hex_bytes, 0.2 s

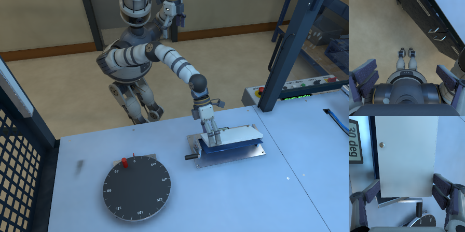R 144 747 544, 25 84 -49, 18 -53 -83, 104. L -6 543 1015, 0 100 0, -54 0 -84, 120. Camera 850, 0 75 66, 100 0 0

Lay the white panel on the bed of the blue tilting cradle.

7F37FB8A0800800800359800800800800800800000
